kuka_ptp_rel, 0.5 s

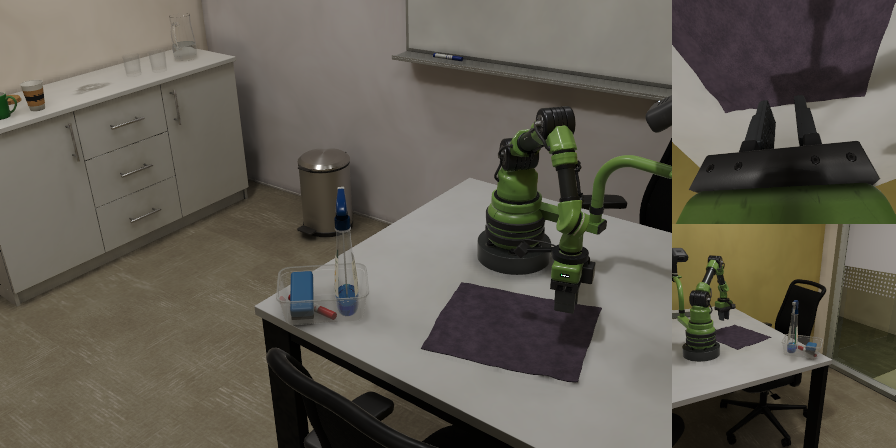R joints -48 50 97 -9 36 111, 235 256 91, 2 2 -100, -96 -30 -2, 27. Camera 1471 820 960, -64 -62 -46, -67 74 -6

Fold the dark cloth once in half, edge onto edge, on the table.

PTP_REL {A1 -8.70, A2 -10.66, A3 29.75, A4 5.73, A5 -21.28, A6 13.67}
GRIP(23.0)
